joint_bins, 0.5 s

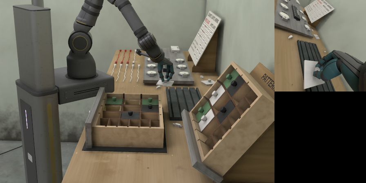R joints 32 16 -30 128 76 42 -117, 334 -266 124, 6 1 -100, 100 -7 6, 9, tips 12 26 104, 17 49 106, 3 48 105. Torso joints 580. Base. Camera -740 -1425 593, 59 74 -32, 79 -62 1

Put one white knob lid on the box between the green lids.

160 122 104 140 94 168 90 0 128 128 128 128 128 128 128 128 128 128 128 128 128
